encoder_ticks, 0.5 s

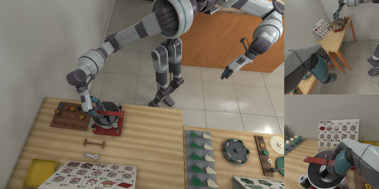R joints -33 17 82 107 89 -72 0, 97 -755 167, 46 38 -80, 68 -73 4, 8, tips 22 38 152, 25 78 155, 9 55 79. L joints 77 52 -75 133 85 -60 -15, 414 24 225, -2 -2 -100, 2 100 -2, 23, tips 21 -28 153, 22 -88 154, 9 -54 93. Torso joints 544. Base. Camera 552 -855 1113, -36 34 -87, 64 77 3
1670,2239,2980,3268,3061,1232,2045,8,22,38,152,25,78,155,9,55,79,2923,2638,1194,3562,3016,1369,1881,23,21,-28,153,22,-88,154,9,-54,93,544,0,0,2048

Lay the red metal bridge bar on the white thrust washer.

1670,2239,2980,3268,3061,1232,2045,17,22,33,152,24,84,155,9,55,79,2923,2638,1194,3562,3016,1369,1881,23,21,-28,153,22,-89,154,9,-54,93,544,0,0,2048
